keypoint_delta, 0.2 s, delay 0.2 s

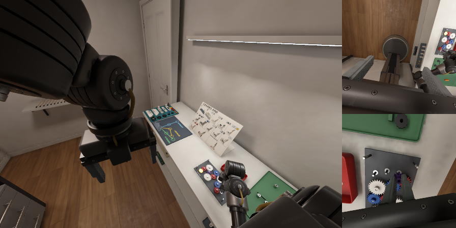R 306 741 304, 0 100 0, -61 0 -79, 13. L -102 263 157, 0 100 0, 92 0 39, 110. Base. Head -23 34. Camera 799, 0 57 83, 100 0 0

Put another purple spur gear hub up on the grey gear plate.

R501505499492501489508501509 L500500500 B500500500
